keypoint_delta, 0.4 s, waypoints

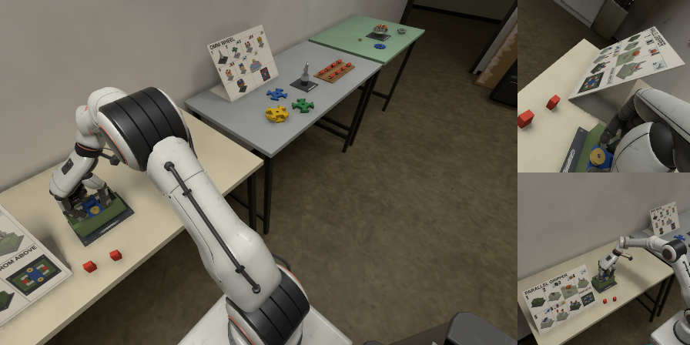R -527 656 440, -2 100 -1, -74 -3 -67, 25, tips 21 34 177, 22 100 178, 9 62 105, -14 57 94, -30 55 85. Base. Camera 756, 0 74 67, 100 0 0

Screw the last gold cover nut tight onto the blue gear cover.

R500503500492500494508500508t500507500i500492500m500500500r500500499l501500500
